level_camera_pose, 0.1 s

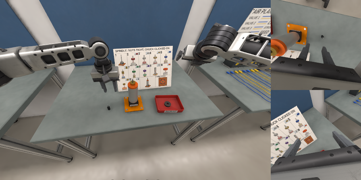R 278 223 427, 23 65 73, 95 0 -30, 110. L -129 334 328, 0 100 -1, -100 0 -9, 42. Base. Head 0 46. Camera 508, 0 72 70, 100 0 0
R569556357523565573595500470110 L468584332500600499400500491042 B500500500 E500500

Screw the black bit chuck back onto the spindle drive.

L461595330500600499400500491042 E499500
